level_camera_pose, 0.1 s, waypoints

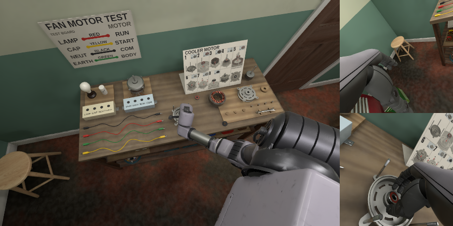R 78 924 421, -2 100 1, 14 -1 99, 36, tips 15 18 125, 23 70 126, 5 69 125, -12 42 57, -28 39 52. L -314 756 -351, 0 100 0, 91 0 -42, 96, tips 15 12 123, 26 -105 124, 5 -106 125, -16 -106 122, -40 -102 103. Base. Head -57 65. Camera 953, 0 91 42, 100 0 0
R520731355498600501514499599036t500500500i500500500m500500500r500500500l500500500 L422689162500600500591500458096t500500500i500500500m500500500r500500500l500500500 B500500500 E500500

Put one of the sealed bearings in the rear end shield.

R520731355498600501514499599040t500501500i501503500m500506501r500499507l500499506 L422689162500600500590500457096
